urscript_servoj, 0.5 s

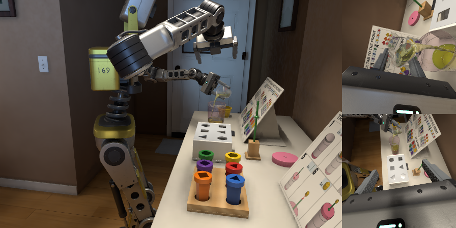R joints 70 100 -40 128 -44 65 -41, 327 -240 1212, 37 69 -63, 93 -34 17, 110. L joints 36 53 -46 113 -104 29 -91, 503 103 1015, 56 -75 -35, -39 13 -91, 49. Torso joints 452. Base. Camera 4 -1140 1274, 17 95 -27, 98 -18 1
servoj([1.2229, 1.7376, -0.7026, 2.2400, -0.7727, 1.1352, -0.7179]) # right
rq_move(0) # right
servoj([0.6291, 0.9280, -0.8078, 1.9679, -1.8167, 0.5042, -1.5934]) # left
rq_move(142) # left
set_torso([0.452])
set_base([0.000, 0.000, 0.0000])

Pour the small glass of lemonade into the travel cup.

servoj([0.5284, 0.9369, -0.7975, 2.0126, -2.0208, 0.3135, -1.6858]) # left
rq_move(162) # left
set_base([0.000, 0.000, -0.0001])
